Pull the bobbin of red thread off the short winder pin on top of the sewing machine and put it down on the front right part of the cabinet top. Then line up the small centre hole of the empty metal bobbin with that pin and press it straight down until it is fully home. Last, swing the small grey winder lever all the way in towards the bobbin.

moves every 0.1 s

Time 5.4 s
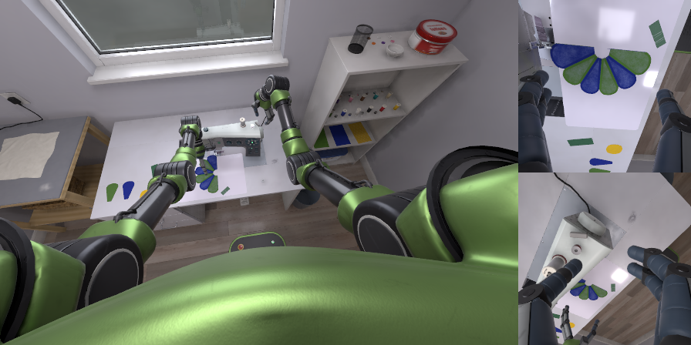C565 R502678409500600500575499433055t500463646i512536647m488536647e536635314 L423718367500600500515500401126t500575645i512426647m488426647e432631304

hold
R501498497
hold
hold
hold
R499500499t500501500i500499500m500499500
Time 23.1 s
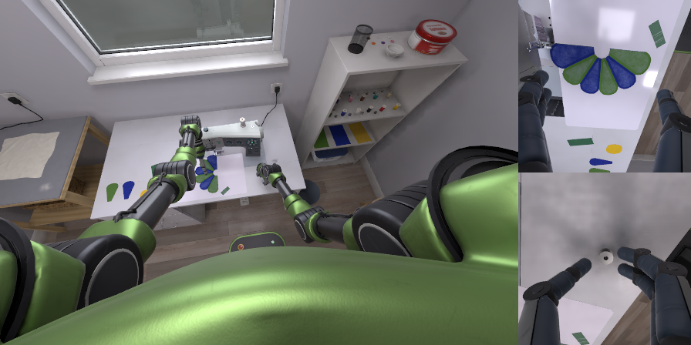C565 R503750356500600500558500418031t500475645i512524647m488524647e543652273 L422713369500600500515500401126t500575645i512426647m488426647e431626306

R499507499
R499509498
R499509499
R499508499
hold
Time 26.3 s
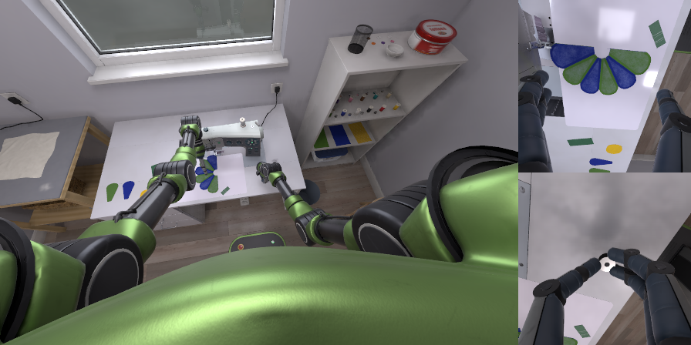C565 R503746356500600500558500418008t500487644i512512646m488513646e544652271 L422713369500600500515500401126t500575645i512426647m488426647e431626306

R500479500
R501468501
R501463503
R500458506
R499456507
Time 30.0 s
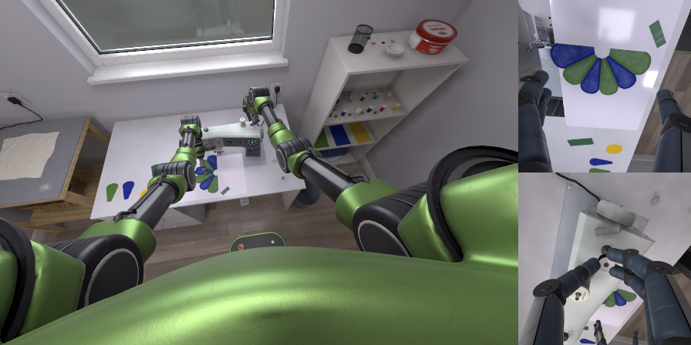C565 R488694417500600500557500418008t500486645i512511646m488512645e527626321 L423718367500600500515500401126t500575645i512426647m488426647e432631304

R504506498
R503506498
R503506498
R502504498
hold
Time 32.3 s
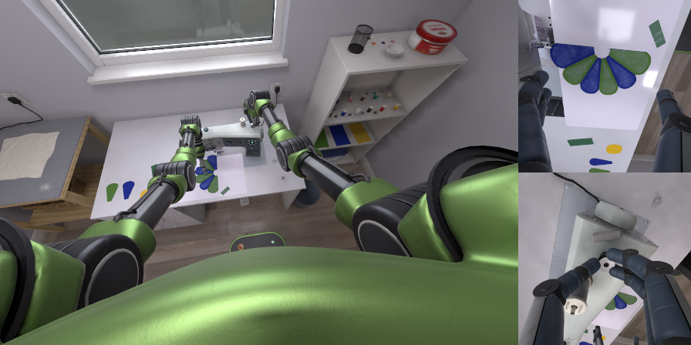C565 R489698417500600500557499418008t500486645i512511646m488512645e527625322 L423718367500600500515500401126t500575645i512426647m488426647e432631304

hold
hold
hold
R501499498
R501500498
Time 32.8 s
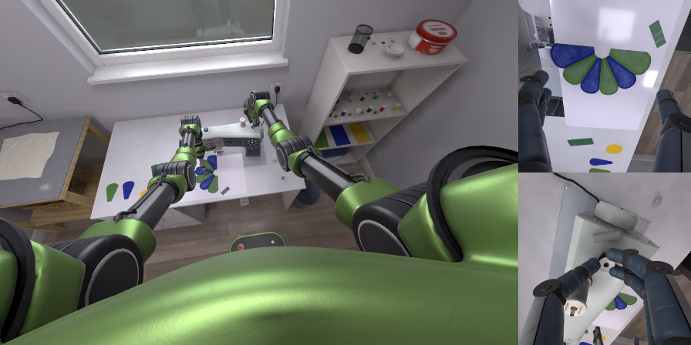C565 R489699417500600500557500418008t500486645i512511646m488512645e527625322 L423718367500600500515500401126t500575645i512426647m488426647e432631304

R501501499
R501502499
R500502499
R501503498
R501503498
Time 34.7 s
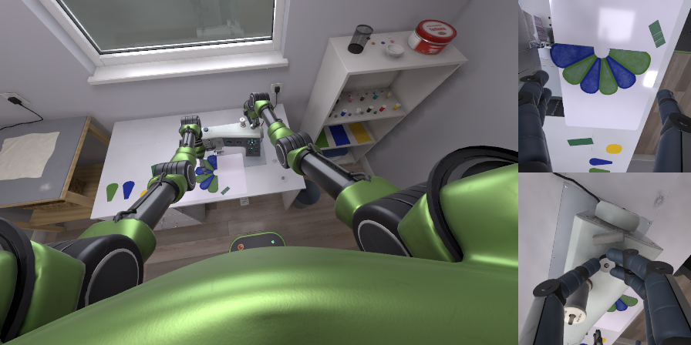C565 R487696419500600500558500418008t500487644i512511645m488512646e525618326 L422713369500600500515500401126t500575645i512426647m488426647e431626306

hold
R501502497
R501500497
R501499497
R501498498
hold
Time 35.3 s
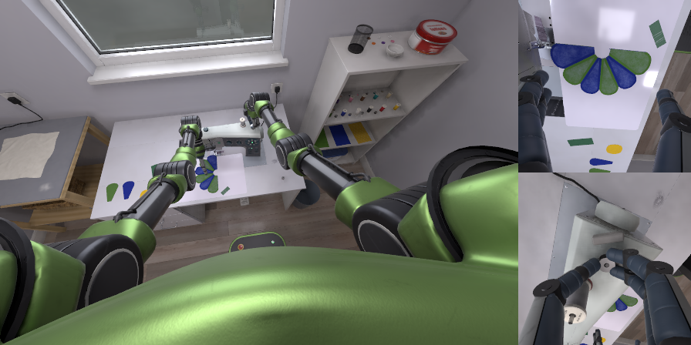C565 R488701417500600500557499418008t500487644i512511646m488513646e526624323 L423718368500600500515500401126t500575645i512426647m488426647e432631304

hold
hold
Rt500507497i500495498m500493497
Rt500501500i500499500m500499500
Rt500499500i500501500m500502500
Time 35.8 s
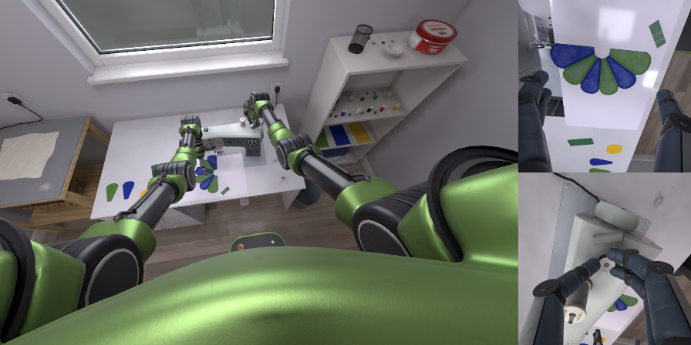C565 R488701417500600500557499418009t500486645i512511646m488513646e526624323 L423718367500600500515500401126t500575645i512426647m488426647e432631304

Rt500497500i500503500m500503500
Rt500497500i500504500m500504500
Rt500492500i500510500m500508500
Rt500490500i500512500m500510500
hold
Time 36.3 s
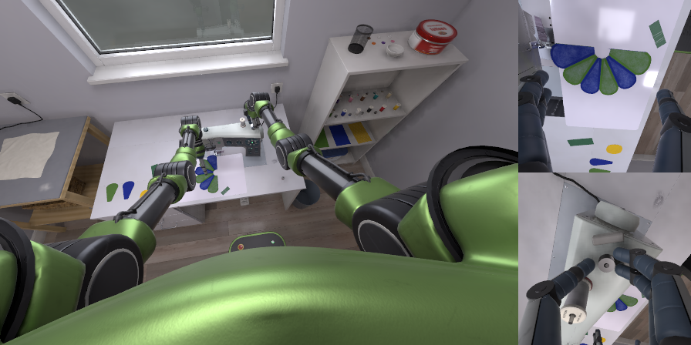C565 R488701417500600500557499418026t500478645i512521646m488522647e526624323 L423718367500600500515500401126t500575645i512426647m488426647e432631304

hold
hold
Rt500499501
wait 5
R501495497
R501492497
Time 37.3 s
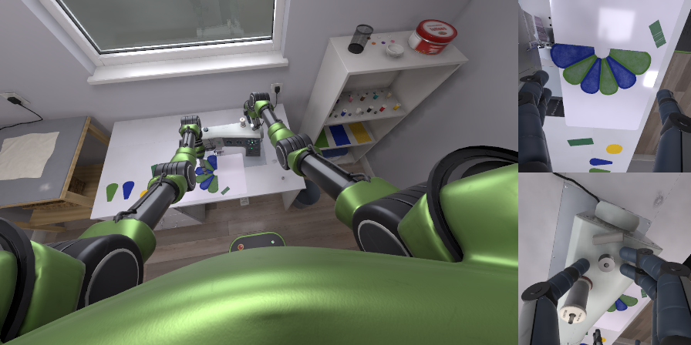C565 R488701417500600500557499418036t500473646i512526646m488526647e527624323 L423718367500600500515500401126t500575645i512426647m488426647e432631304

R501488497
R501486498
R503484499
R507485499
R511489499
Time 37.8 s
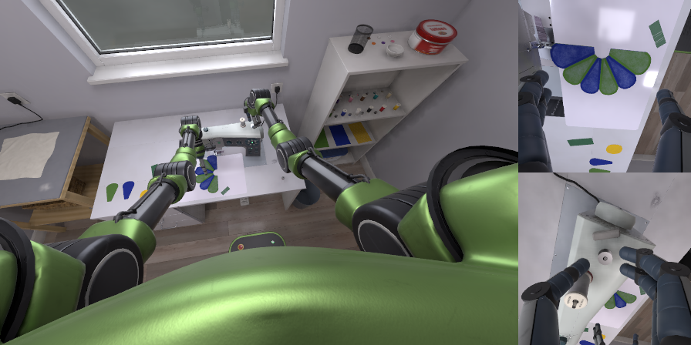C565 R489696417500600500557500418036t500473646i512526646m488526647e527626321 L423718367500600500515500401126t500575645i512426647m488426647e432631304

R514494498
R517497497
R520498497
R522499496
R522499496
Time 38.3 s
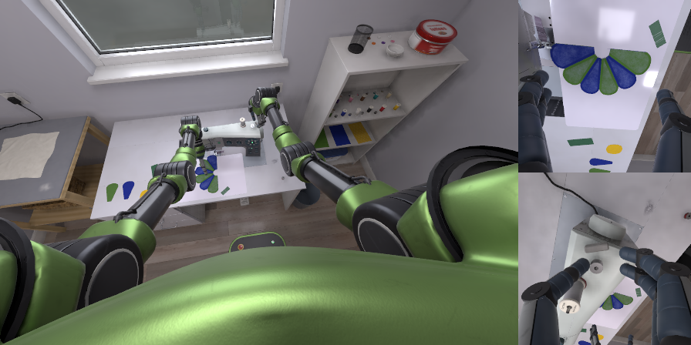C565 R496694416500600500557500418036t500473646i512526646m488526647e531629319 L423718367500600500515500401126t500575645i512426647m488426647e432631304

R520500496
R518501497
R515503498
R512506498
R510508498
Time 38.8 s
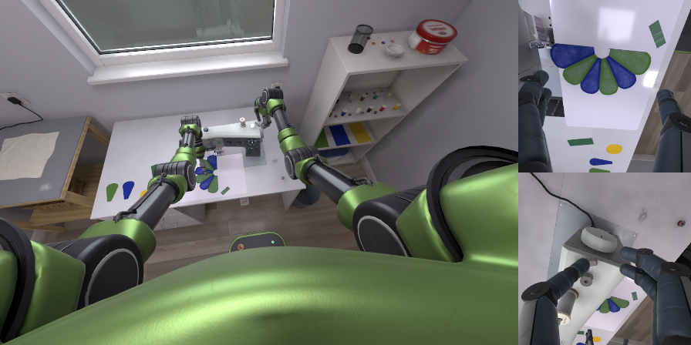C565 R503695416500600500558500418036t500473646i512526646m488526647e534632317 L423718367500600500515500401126t500575645i512426647m488426647e432631304

R508509498
hold
R503503499
hold
hold
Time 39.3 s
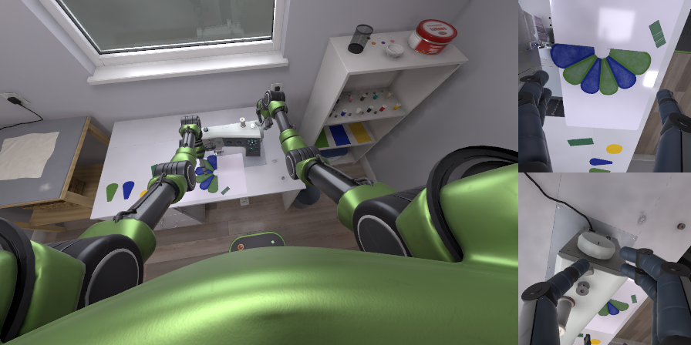C565 R505698416500600500557500418036t500473646i512526646m488526647e535632317 L423718367500600500515500401126t500575645i512426647m488426647e432631304

hold
R500502498
R500505498
R499507497
R499507497
R497504497
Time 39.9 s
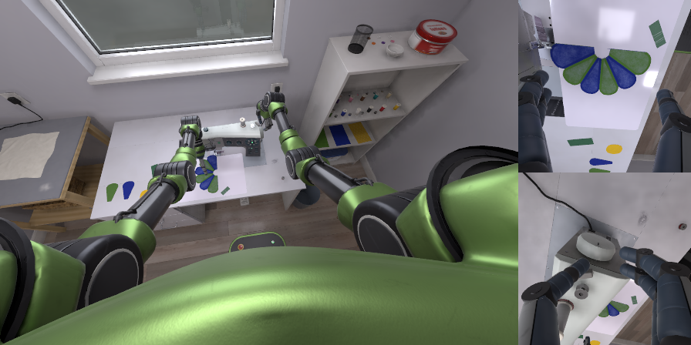C565 R504700415500600500557499418036t500473646i512526646m488526647e535632317 L423718367500600500515500401126t500575645i512426647m488426647e432631304

R496502496
R496500495
R497499494
R498499493
R499499493
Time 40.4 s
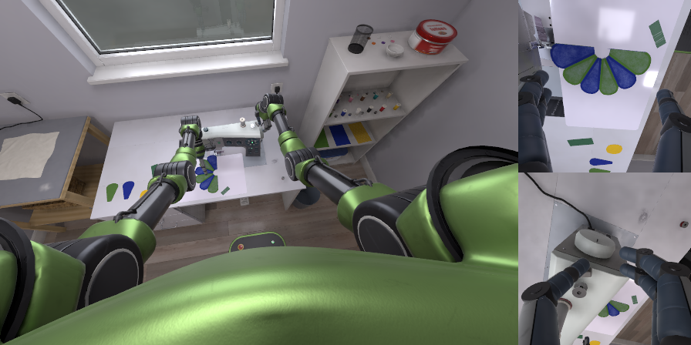C565 R503701414500600500557500418036t500473646i512526646m488526647e535633316 L423718367500600500515500401126t500575645i512426647m488426647e432631304

R498499494
R498499495
R497499495
R497500495
hold
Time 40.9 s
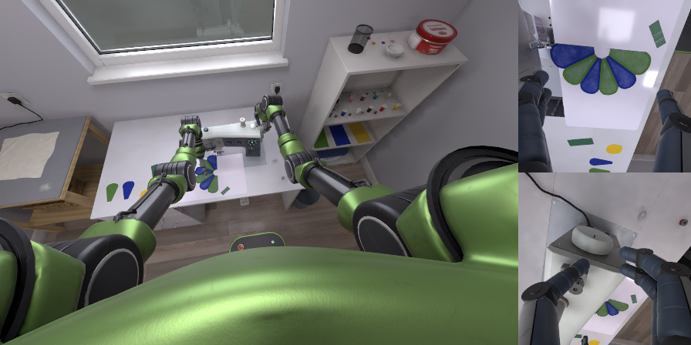C565 R502701412500600500557500418036t500473646i512526646m488526647e534634315 L423718367500600500515500401126t500575645i512426647m488426647e432631304

R498499496
hold
hold
hold
hold
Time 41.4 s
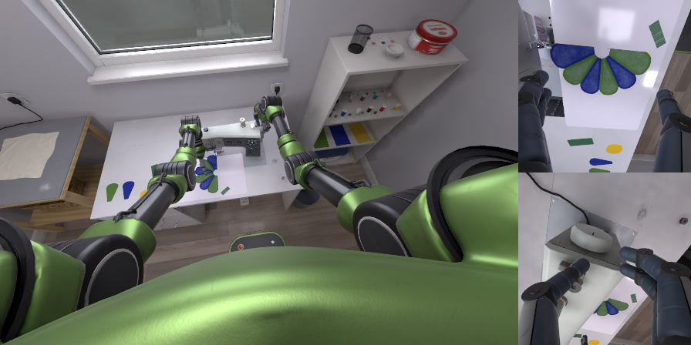C565 R501701412500600500557500418036t500473646i512526646m488526647e534635314 L423718367500600500515500401126t500575645i512426647m488426647e432631304

Rt500500499
R500499498
R499499498
R498499497
R498499497
R498499498t500500501
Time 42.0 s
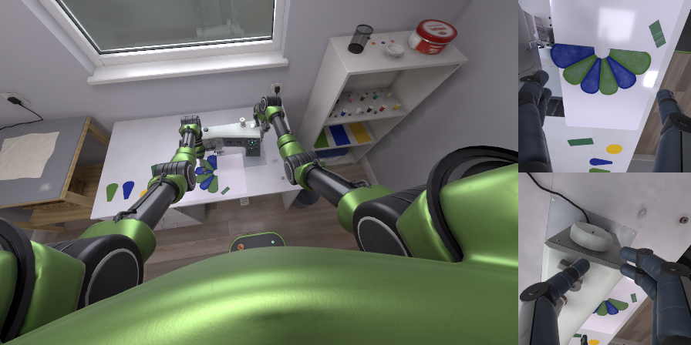C565 R501701411500600500557500418036t500473645i512526646m488526647e534635314 L423718367500600500515500401126t500575645i512426647m488426647e432631304

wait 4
R500499498
R499499498
Rt500499500
R499499499
R499499499
hold
hold
R501499498t500498500
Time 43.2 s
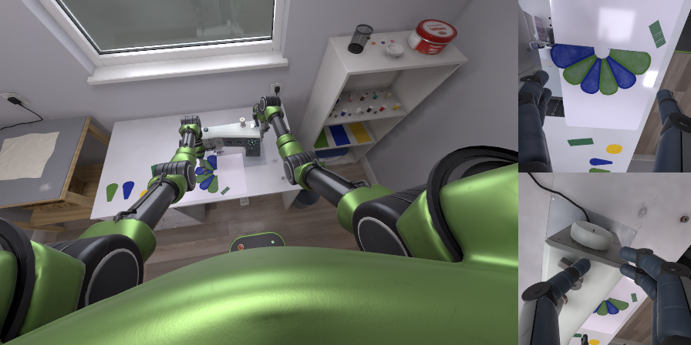C565 R500701411500600500557500418035t500474645i512526646m488526647e533635314 L423718367500600500515500401126t500575645i512426647m488426647e432631304

R504498498
R507495498
R509490498
R509484497
R509479496t500501500
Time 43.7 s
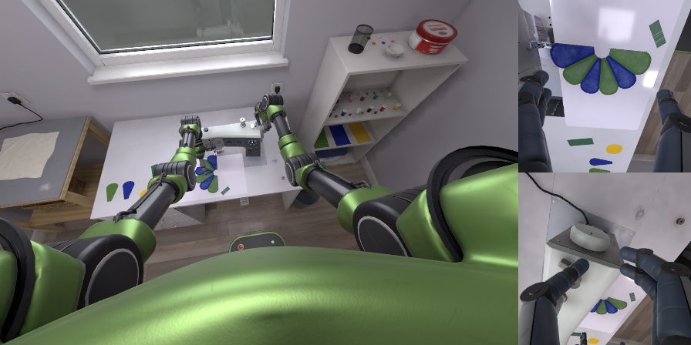C565 R503698411500600500557500418037t500472645i512526646m488526647e535636313 L423718367500600500515500401126t500575645i512426647m488426647e432631304

R509474495
R508473495
R506479496
hold
hold
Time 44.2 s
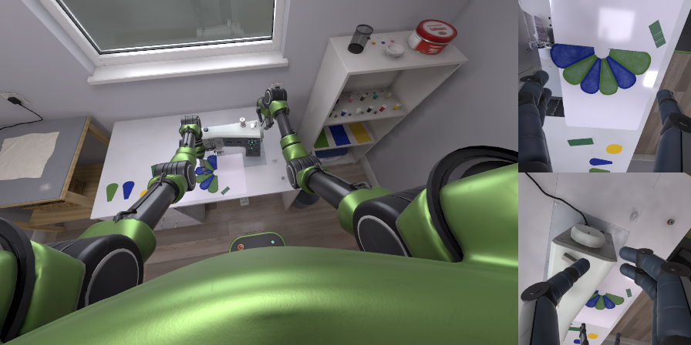C565 R505690410500600500557500418036t500473645i512526646m488526647e536638311 L423718367500600500515500401126t500575645i512426647m488426647e432631304

hold
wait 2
R502493498t500495500i500505500m500505500
R503488498t500487500i500513500m500513500
R505482497t500479500i500520500m500520500
R507479496t500475500i500525500m500525500
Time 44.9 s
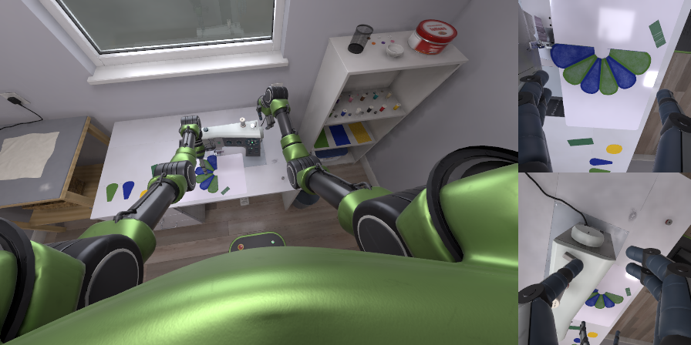C565 R506687410500600500557500418059t500461646i512537646m488537647e537638311 L423718367500600500515500401126t500575645i512426647m488426647e432631304

R508476496t500474500i500527500m500526500
R509475496t500474500i500527500m500527500
R509475496t500480499i500515500m500516500
R508476496t500490499i500511499m500511499
R508478496t500496500i500505500
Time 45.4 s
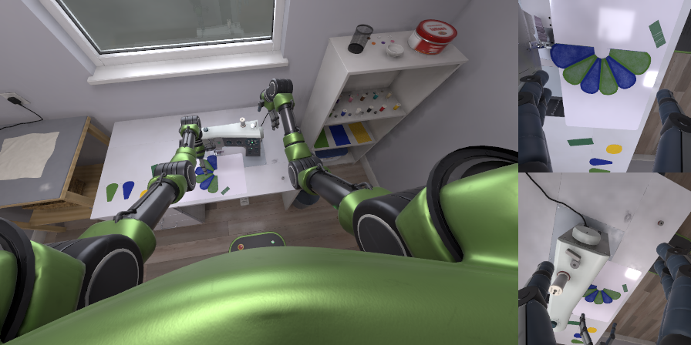C565 R509678409500600500557500418126t500427646i512570647m488570647e538638311 L423718367500600500515500401126t500575645i512426647m488426647e432631304

R507482497t500499500
R505488497
hold
hold
hold
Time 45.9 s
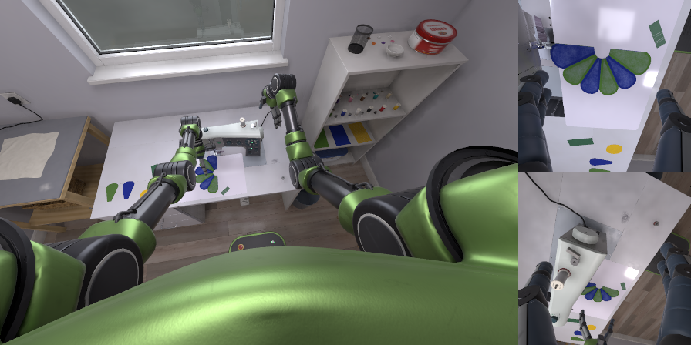C565 R511673408500600500557500418126t500425645i512574647m488574646e538638311 L423718367500600500515500401126t500575645i512426647m488426647e432631304

R500499499
hold
hold
hold
hold
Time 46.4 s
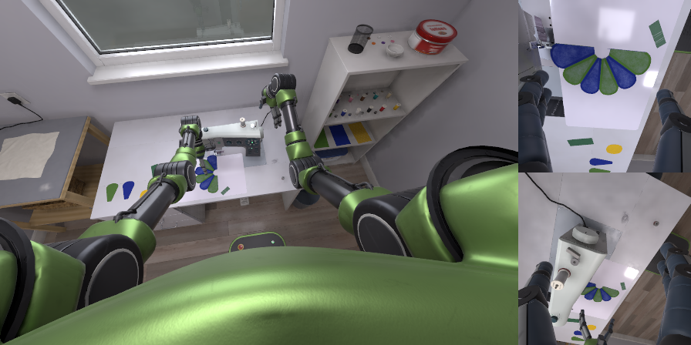C565 R511673408500600500557500418126t500425645i512574647m488574646e538638311 L423718367500600500515500401126t500575645i512426647m488426647e432631304

hold
